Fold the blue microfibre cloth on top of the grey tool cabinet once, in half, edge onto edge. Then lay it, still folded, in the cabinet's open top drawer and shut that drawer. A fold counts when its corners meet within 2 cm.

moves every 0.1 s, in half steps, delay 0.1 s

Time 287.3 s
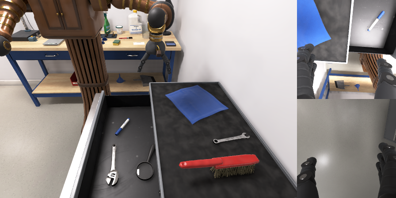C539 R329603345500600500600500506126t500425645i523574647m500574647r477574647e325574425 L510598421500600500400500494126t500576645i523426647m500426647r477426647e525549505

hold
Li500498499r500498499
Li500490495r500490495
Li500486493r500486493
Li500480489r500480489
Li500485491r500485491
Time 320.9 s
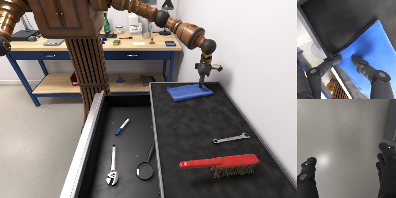C539 R329603345500600500600500506126t500425645i523574647m500574647r477574647e324574425 L585636446507600499458503409020t500520645i523398630m500482646r477401633e523558505

L496460496503502500500t500503501m500494502
L478452485503512503500t500503500m500497501
L458454478505522507500t500504500m500497500
L447466472506528511500
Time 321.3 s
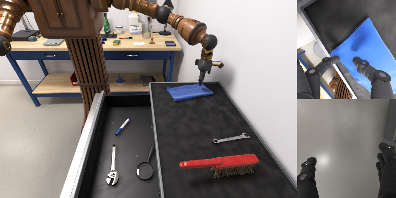C539 R329603345500600500600500506126t500425645i523574647m500574647r477574647e325574425 L583628443506600501452504412027t500523645i523398630m500478647r477401633e525553507

L441480470506532511500t500503500
L436490469505534510500t500504500m500497500
L435492470505536510500
L432492467503536508500t500506500m500494500
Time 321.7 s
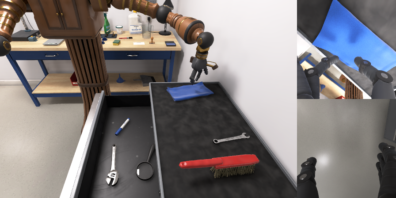C539 R329603345500600500600500506126t500425645i523574647m500574647r477574647e325574425 L569624437500600505432503427033t500526645i523398630m500475647r477401633e525552506

L429492465502536504500t500503500m500497500
L425496466500536500500t500507500m500493500
L425496466497536497500t500503500m500497500
L428498466496534496500t500507500m500493500
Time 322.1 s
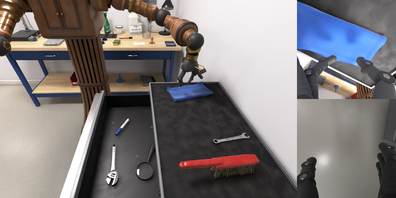C539 R329603345500600500600500506126t500425645i523574647m500574647r477574647e325574425 L554623429500600506415503448044t500532645i523398630m500470647r477401633e523556505

L434500469497532494500t500503500m500497500
L447500475497526494500t500506500m500494500
L464500483497518497500
L481498494
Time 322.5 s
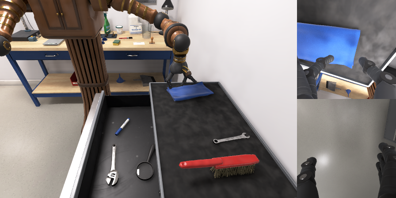C539 R329603345500600500600500506126t500425645i523574647m500574647r477574647e325574425 L541623422505600503405506468054t500536645i523398630m500465647r477401633e521561505

hold
L500500500
hold
hold
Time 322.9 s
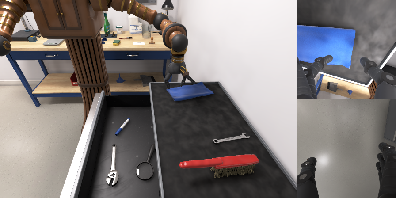C539 R329603345500600500600500506126t500425645i523574647m500574647r477574647e325574425 L540623422505600502405505470058t500539645i523398630m500463647r477401633e521562505

L500516506t500497500m500503500
L499534513499498499500t500495499m500507499r500497497
L499544516499496499500t500497500m500503500r500496496
L501544517499496499500t500495500m500505500r500496496
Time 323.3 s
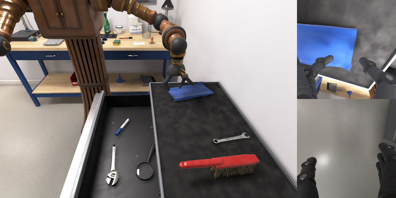C539 R329603345500600500600500506126t500425645i523574647m500574647r477574647e325574425 L540628423505600502405506469052t500536645i523398630m500466647r477402633e521563506

L501540514499496501500t500495500m500505500
L500532511500496500500t500495500
L499518507t500494499i500501500m500508498r500496497
Lt500498500i500499499m500501500r500496496
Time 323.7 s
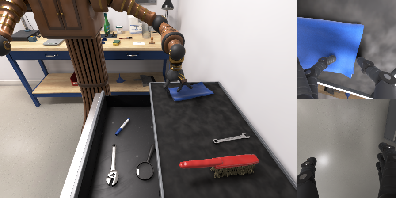C539 R329603345500600500600500506126t500425645i523574647m500574647r477574647e324574425 L540636426505600502406506466043t500531645i523398630m500471647r477402633e520566508

L500500500t500495499i500501500m500507499r500497498
Li500502502m500506499r500503502
Lt500497500i500503502m500504500r500506505
Lr500506505
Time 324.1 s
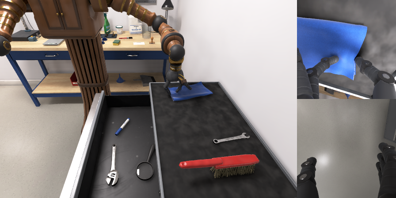C539 R329603345500600500600500506126t500425645i523574647m500574647r477574647e324574425 L540636426505600502406506466033t500527644i523403634m500477645r477401632e519566508

L499502501i500499499r500504503
L501502501t500499500i500501501r500501501
L504500501t500498500i500500499m500503500r500499499
L507502504t500493498i500502501m500510497r500500499
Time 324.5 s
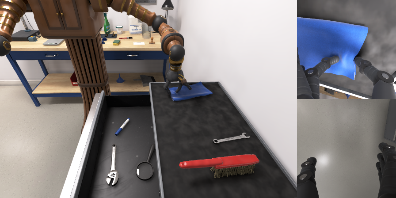C539 R329603345500600500600500506126t500425645i523574647m500574647r477574647e324574425 L540636426506600502406506466031t500526645i523403634m500478646r477405635e519566508

L512502505t500487496i500504503m500518494r500503502
L514502505t500479493i500505504m500528488r500507504
L513502504t500479492i500507504m500527487
L512502505t500481493i500507504m500522489r500507504
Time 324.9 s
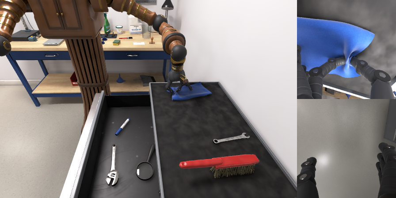C539 R329603345500600500600500506126t500425645i523574647m500574647r477574647e325574425 L542637427505600502406506466006t500516642i523408637m500492641r477409638e520565508

L510502504i500507504m500522489r500505503
L507504504t500482493i500506503m500523488r500505503
Lt500482492i500506503m500524487r500505503
L503504503i500506503m500525486r500505503
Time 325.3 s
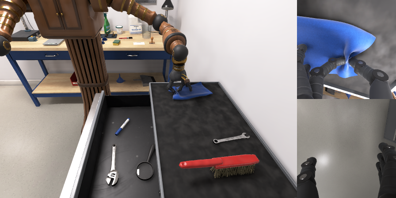C539 R329603345500600500600500506126t500425645i523574647m500574647r477574647e325574425 L544637428505600502406506466003t500513642i523416642m500492643r477415641e520565509

L501506501t500482492r500505503
Li500504502r500505502
hold
Lr500502501
hold
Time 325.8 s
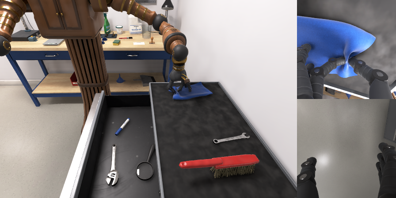C539 R329603345500600500600500506126t500425645i523574647m500574647r477574647e325574425 L544637428506600502406506466003t500513642i523422645m500492643r477422645e520564509

Lt500482491m500526485
hold
L500500500
L499492499500506500500
L493484499499514499500
L489476498499518499500
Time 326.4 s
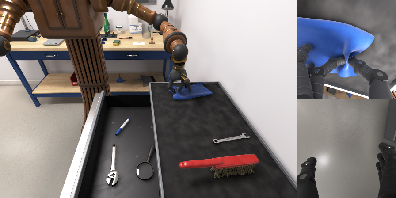C539 R329603345500600500600500506126t500425645i523574647m500574647r477574647e325574425 L544636427506600502405506469003t500513642i523422645m500492643r477422645e520564509

L481470496500520497500t500481491
L473468494500522497500
L466468493500524497500
L459468489500526497500
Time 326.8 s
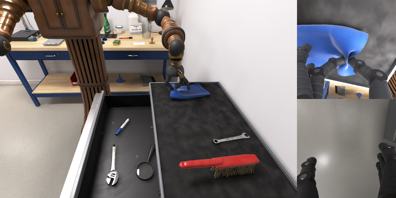C539 R329603345500600500600500506126t500425645i523574647m500574647r477574647e325574425 L539629426508600500402508484003t500512643i523422645m500492643r477422645e523557510

L450468486500528497500m500527484
L444468487500530497500
L444468487501530496500
L446470488500530497500
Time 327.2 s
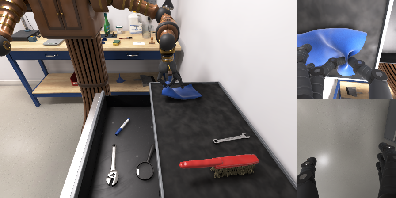C539 R329603345500600500600500506126t500425645i523574647m500574647r477574647e325574425 L528623423511599498401511505002t500512643i523422645m500492643r477422645e524554510

L444472487499530499500
L444472487499530499500
L441474487497530500500
L439476487496530502500
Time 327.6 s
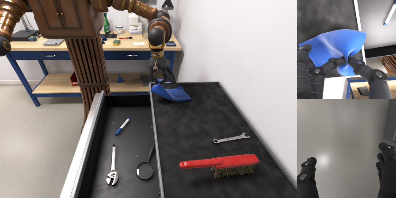C539 R329603345500600500600500506126t500425645i523574647m500574647r477574647e325574425 L516616420512599494405513528002t500512643i523422645m500492643r477422645e522559508

L439478487496530502500
L441482487494530503500
L441484487493530505500
L444486489493528505500
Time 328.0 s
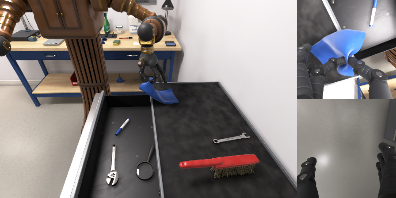C539 R329603345500600500600500506126t500425645i523574647m500574647r477574647e325574425 L503612417508599488413513548002t500512643i523422645m500492643r477422645e519566506

L449488488493528505500
L453492489495530506500
L453492489495530506500
L454494491495528506500
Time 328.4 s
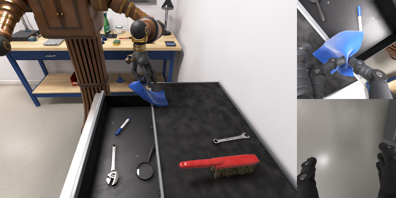C539 R329603345500600500600500506126t500425645i523574647m500574647r477574647e325574425 L492610414502598482425513565002t500512643i523422645m500492643r477422645e516572504

L459496492493528507500
L461496492495528509500
L464498494496528507500
L470500497496528504500
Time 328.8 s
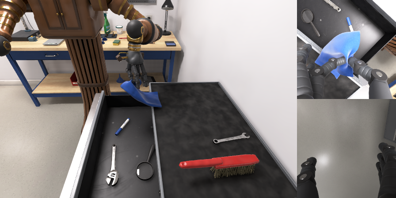C539 R329603345500600500600500506126t500425645i523574647m500574647r477574647e325574425 L482609411492597479440513579002t500512643i523422645m500492643r477422645e512577502

L475502501497530503500
L480504506500528500500
L488506510501526499500
L492506514501526496500t500481491
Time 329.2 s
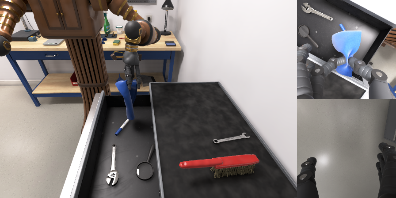C539 R329603345500600500600500506126t500425645i523574647m500574647r477574647e325574425 L477610412487597480458513590002t500512643i523422645m500493643r477422645e510581501

L499508518504524493500
L505510521505522491500
L511512524507520490500m500527484
L514512526507520487500
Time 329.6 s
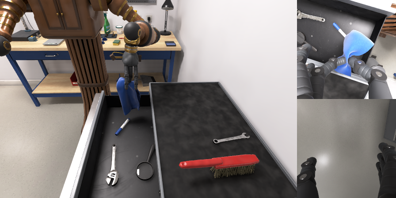C539 R329603345500600500600500506126t500425645i523574647m500574647r477574647e325574425 L478612416489598485475512596001t500512643i523422645m500493643r477422645e509582502

L515512528507518487500t500481490
L517514529507518487500
L518514528508518488500
L518514528508518488500
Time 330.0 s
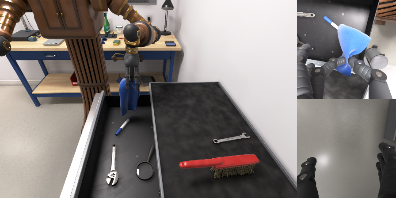C539 R329603345500600500600500506126t500425645i523574647m500574647r477574647e325574425 L481615422497600491490509599001t500512643i523422645m500493643r477422645e510581505

L518512528507516487500
L517512529507516487500
L515512528507518487500
L514512524507516490500
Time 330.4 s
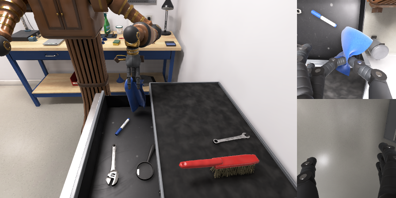C539 R329603345500600500600500506126t500425645i523574647m500574647r477574647e325574425 L485618428505600496503503600001t500512643i523422645m500493643r477422645e512579508

L512508519505512491500
L508504512
hold
L500500500
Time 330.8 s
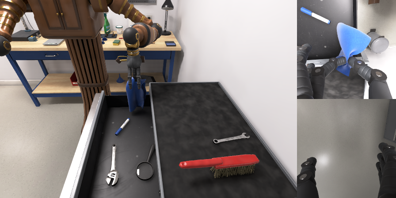C539 R329603345500600500600500506126t500425645i523574647m500574647r477574647e324574425 L487620432510599499511500599001t500512643i523422645m500493643r477422645e513578511

hold
hold
hold
hold
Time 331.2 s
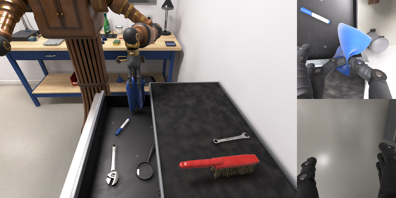C539 R329603345500600500600500506126t500425645i523574647m500574647r477574647e325574425 L487620431510599499510500599001t500512643i523422645m500493643r477422645e512578511

hold
hold
hold
hold
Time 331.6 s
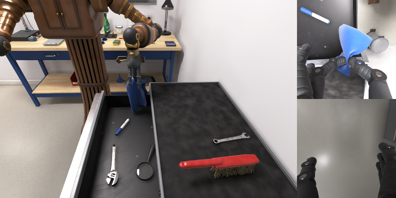C539 R329603345500600500600500506126t500425645i523574647m500574647r477574647e325574425 L487620431510599499510500599001t500512643i523422645m500493643r477422645e512578511

hold
hold
hold
hold
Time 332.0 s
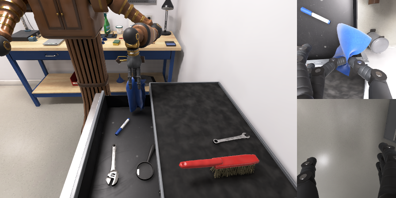C539 R329603345500600500600500506126t500425645i523574647m500574647r477574647e325574425 L487620431510599499510500599001t500512643i523422645m500493643r477422645e512578511

hold
hold
hold
hold
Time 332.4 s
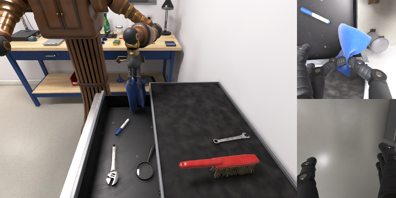C539 R329603345500600500600500506126t500425645i523574647m500574647r477574647e325574425 L487620431510599499510500599001t500512643i523422645m500493643r477422645e512578511

hold
hold
hold
hold
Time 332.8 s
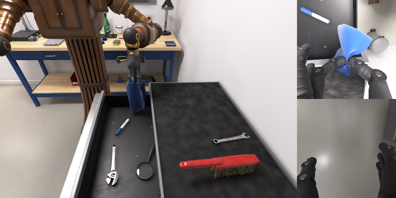C539 R329603345500600500600500506126t500425645i523574647m500574647r477574647e325574425 L487620431510599499510500599001t500512643i523422645m500493643r477422645e512578511

hold
hold
hold
hold
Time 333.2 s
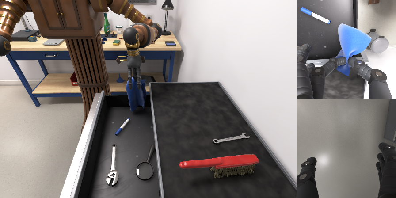C539 R329603345500600500600500506126t500425645i523574647m500574647r477574647e325574425 L487620431510599499510500599001t500512643i523422645m500493643r477422645e512578511

hold
hold
hold
hold
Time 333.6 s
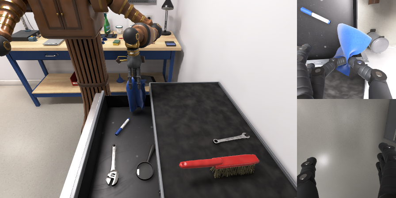C539 R329603345500600500600500506126t500425645i523574647m500574647r477574647e325574425 L487620431510599499510500599001t500512643i523422645m500493643r477422645e512578511

hold
hold
hold
hold
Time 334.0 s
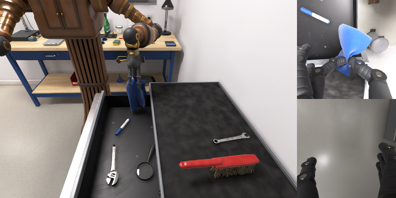C539 R329603345500600500600500506126t500425645i523574647m500574647r477574647e325574425 L487620431510599499510500599001t500512643i523422645m500493643r477422645e512578511

hold
hold
hold
hold
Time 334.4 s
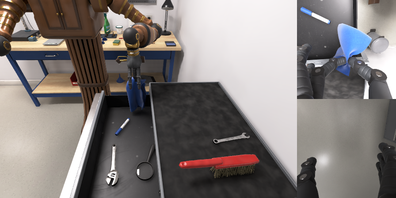C539 R329603345500600500600500506126t500425645i523574647m500574647r477574647e325574425 L487620431510599499510500599001t500512643i523422645m500493643r477422645e512578511

hold
hold
hold
hold
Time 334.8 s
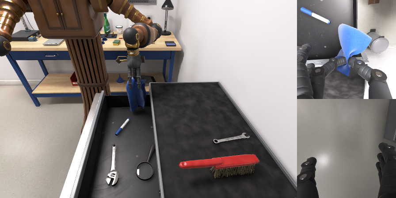C539 R329603345500600500600500506126t500425645i523574647m500574647r477574647e325574425 L487620431510599499510500599001t500512643i523422645m500493643r477422645e512578511

hold
hold
hold
hold
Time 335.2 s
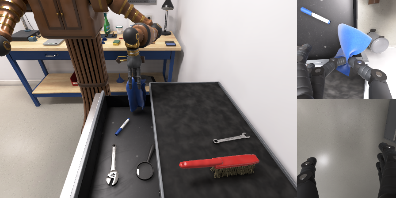C539 R329603345500600500600500506126t500425645i523574647m500574647r477574647e325574425 L487620431510599499510500599001t500512643i523422645m500493643r477422645e512578511

hold
hold
hold
hold
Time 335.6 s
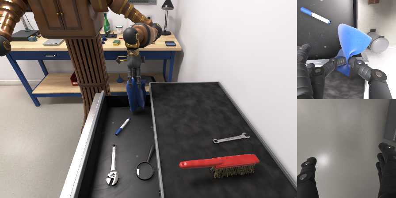C539 R329603345500600500600500506126t500425645i523574647m500574647r477574647e325574425 L487620431510599499510500599001t500512643i523422645m500493643r477422645e512578511

hold
hold
hold
hold
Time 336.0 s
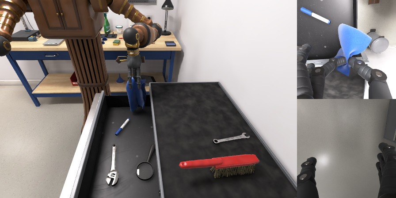C539 R329603345500600500600500506126t500425645i523574647m500574647r477574647e325574425 L487620431510599499510500599001t500512643i523422645m500493643r477422645e512578511

hold
hold
hold
L504508481496496499500
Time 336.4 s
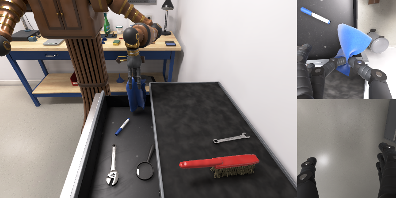C539 R329603345500600500600500506126t500425645i523574647m500574647r477574647e325574425 L487620431510599499510500599001t500512643i523422645m500493643r477422645e512578511

L506516462493490499500
L505522450492486500500
L505524445492486500500
L505528445492488500500
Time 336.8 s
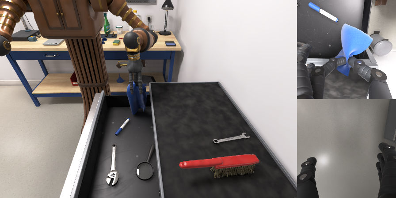C539 R329603345500600500600500506126t500425645i523574647m500574647r477574647e325574425 L489624423510599495502505600001t500512643i523422645m500493643r477422645e505587507

L505532445493488499500
L503538443493492499500
L503540443496494499500
L503544440496496499500
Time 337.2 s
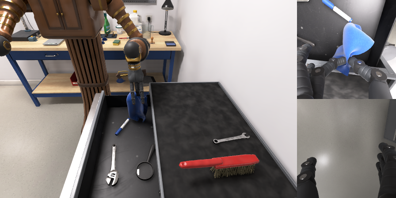C539 R329603345500600500600500506126t500425645i523574647m500574647r477574647e325574425 L490632410510599491495509599001t500512643i523422645m500493643r477422645e493598498

L502548439
L502550442
L502550445
L502550448496500499500
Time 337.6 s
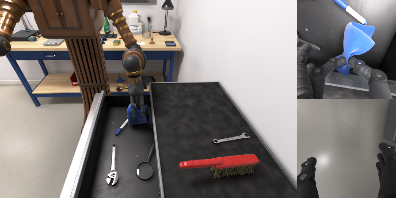C539 R329603345500600500600500506126t500425645i523574647m500574647r477574647e325574425 L490642397511599491494510599001t500512643i523422645m500493643r477422645e481603488

L501550449
L502550453493500499500
L501550457493500499500
L501552460493500499500
